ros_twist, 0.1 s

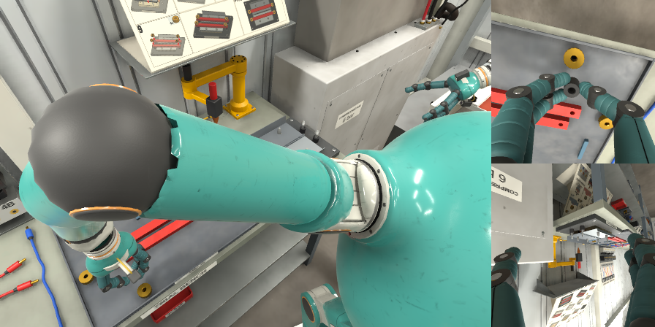R 398 -284 152, 26 79 -56, -95 31 0, 126, tips 0 -75 146, 12 74 147, -12 74 147. L 156 594 61, 2 -3 -100, -52 86 -4, 10, tips 0 15 145, 12 -11 147, -12 -14 147. Base. Camera -146 431 683, 64 -20 -74, -29 -96 0

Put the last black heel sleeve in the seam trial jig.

right_twist: {linear: {x: 0.000, y: 0.000, z: 0.000}, angular: {x: 0.00, y: 0.00, z: 0.00}}
right_gripper: {position: 0.126}
right_thumb: {thumb_x: 0.000, thumb_y: 0.000, thumb_z: 0.000}
right_index: {index_x: 0.000, index_y: 0.000, index_z: 0.000}
right_middle: {middle_x: 0.000, middle_y: 0.000, middle_z: 0.000}
left_twist: {linear: {x: 0.093, y: -0.065, z: 0.017}, angular: {x: -0.03, y: 0.02, z: -0.27}}
left_gripper: {position: 0.000}
left_thumb: {thumb_x: 0.000, thumb_y: 0.000, thumb_z: 0.000}
left_index: {index_x: 0.000, index_y: 0.000, index_z: 0.000}
left_middle: {middle_x: 0.000, middle_y: 0.000, middle_z: 0.000}
cmd_vel: {linear: {x: 0.000, y: 0.000}, angular: {z: 0.00}}
